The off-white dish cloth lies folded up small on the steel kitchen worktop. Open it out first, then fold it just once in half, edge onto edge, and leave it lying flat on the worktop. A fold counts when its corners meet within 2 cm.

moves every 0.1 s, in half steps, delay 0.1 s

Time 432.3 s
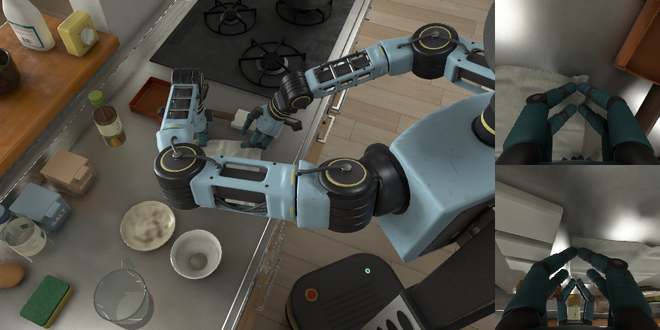C556 R503717416450587501500501400001t519492632i519508631m481521631r481479631e603646422 L466719418500600500504500600000t519508631i519491631m481492631r481508631e474647343

R502496498t500480497
R502494496502502502500t500488499r500497500
R504494494504504502500t500499500
R504496494506504502500t500503501
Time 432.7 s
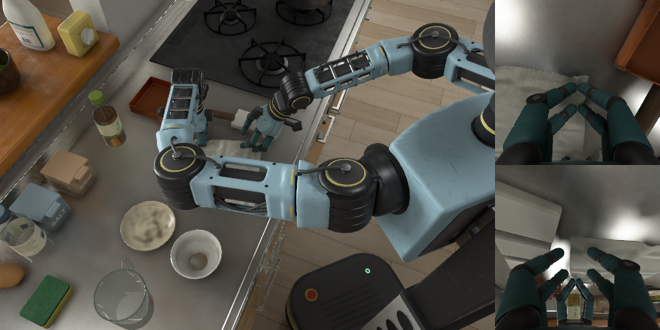C556 R502716416450587501499501400032t519474630i519522631m481522631r481478631e603645422 L466719418500600500504500600000t519508631i519491631m481492631r481508631e474647343

hold
R502498498
R502500500
hold
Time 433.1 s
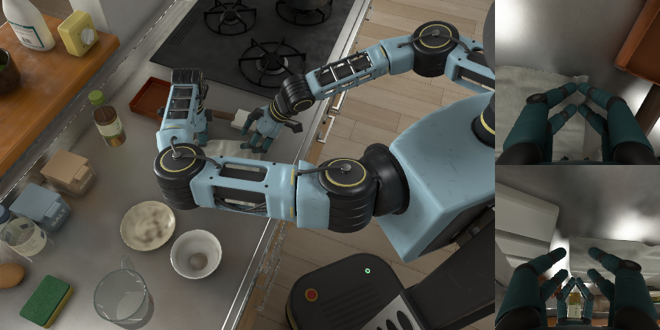C556 R502716416449586504498503400030t519477631i519523631m481523631r481478631e603644422 L466719418500600500504500600000t519508631i519491631m481492631r481508631e474647343

R502502498
R502502498
hold
R504502498
hold
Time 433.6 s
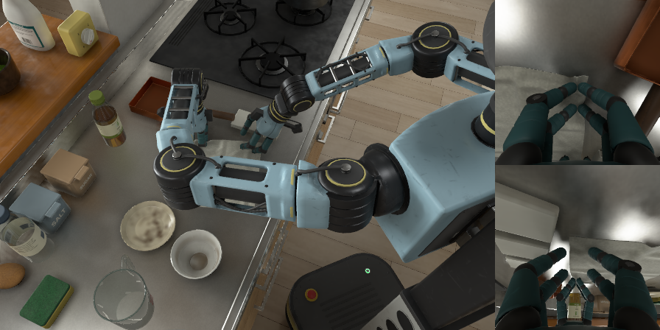C556 R502717416449586504498503400029t519477631i519523631m481523631r481478631e603645422 L466719418500600500504500600000t519508631i519491631m481492631r481508631e474647343

R504502500
hold
R504504500
hold
hold
R502498500
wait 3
Ri500499499
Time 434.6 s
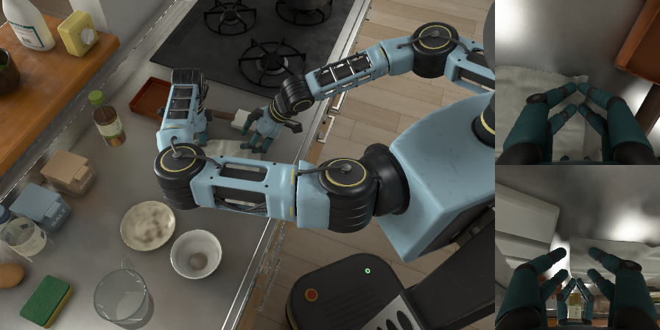C556 R502717416450586504498503400029t519477631i519523631m481523631r481478631e603645422 L466719418500600500504500600000t519508631i519491631m481492631r481508631e474647343

hold
R504500498t500507501i500495500
Rt500504502i500497501
Rt500505501i500497501
Rt500507500i500497501
Rt500508499i500497501
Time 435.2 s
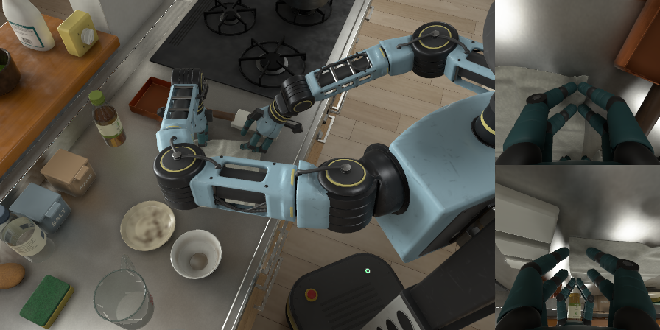C556 R503717416449586504498503400021t519482632i519520631m481523631r481478631e603645422 L466719418500600500504500600000t519508631i519491631m481492631r481508631e474647343

Rt500509499i500497501
R502500500t500507499i500497501
Rt500504499i500496500
Ri500496500
